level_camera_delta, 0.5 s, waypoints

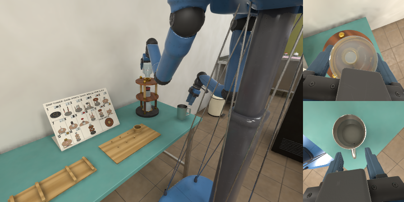R 312 518 1141, -34 94 -4, -11 0 99, 50. L -29 260 1236, -15 82 55, 97 0 26, 87. Base. Camera 662, 0 41 91, 100 -1 0

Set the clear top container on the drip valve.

R500500500500500500500 L498505503501500500490 B500500500
